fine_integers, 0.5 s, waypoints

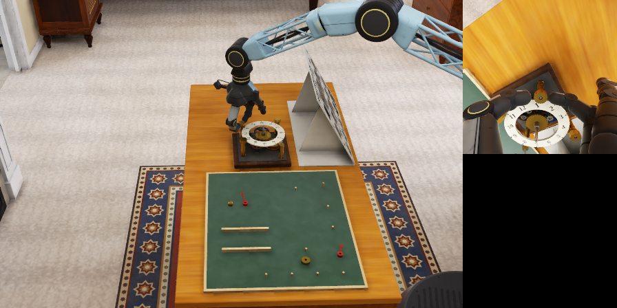R 918 -209 89, 0 0 -100, -30 -95 0, 30, tips 0 -27 157, 30 110 168, 0 26 160, -30 111 168. Camera 600 1388 1205, 17 -78 -61, -98 -21 -1
91795,-20861,8892,31025,-4805,-22,2979,0,-2738,15721,3034,11040,16799,0,2571,15980,-3034,11055,16769

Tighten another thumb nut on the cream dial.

91755,-20835,8446,31367,-1289,-2,2965,0,-2737,15794,3034,12395,15762,0,2556,16001,-3034,12400,15781
